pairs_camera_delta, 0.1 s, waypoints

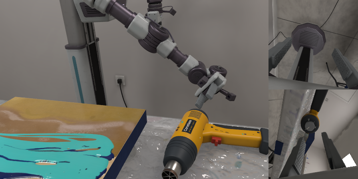R 224 39 745, -46 40 -79, 50 -62 -60, 40. L 109 -236 1112, 9 91 41, -34 41 -84, 104. Camera 1169, -9 -91 -41

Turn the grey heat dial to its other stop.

done
